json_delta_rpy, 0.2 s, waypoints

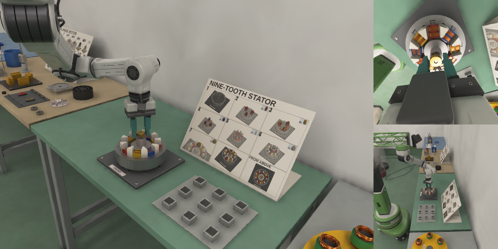R 591 -88 121, 0 -1 -100, 88 -47 0, 36. Base. Camera -1 -755 616, 70 55 -46, 64 -77 5

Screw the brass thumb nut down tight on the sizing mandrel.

{"arm": {"position": {"x": -0.6, "y": -0.5, "z": 0.2}, "rotation": {"roll": 0.5, "pitch": 0.0, "yaw": 14.3}, "grip": 0.25}}
